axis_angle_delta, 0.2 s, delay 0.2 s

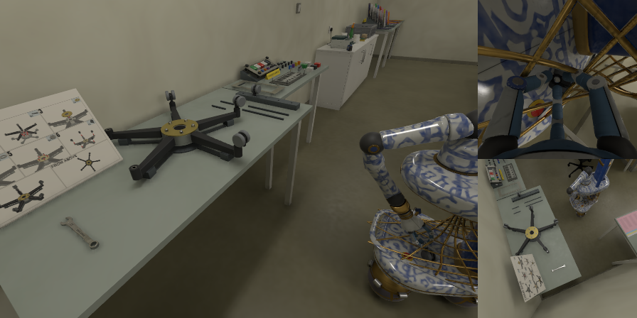R 28 51 316, -70 7 -72, -48 70 53, 20, tips 0 -18 147, 16 9 147, -16 9 147. Base. Camera 303 1103 1296, 50 -66 -56, -81 -58 -3

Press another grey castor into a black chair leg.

position: -0.2 0.1 -0.3; rotation: 0.19 -0.09 -0.98 0.9; gripper: 1.9; thumb: 0.0 0.2 0.0; index: -0.2 -0.1 0.0; middle: 0.1 -0.1 0.0
base: 0.0 0.0 0.0
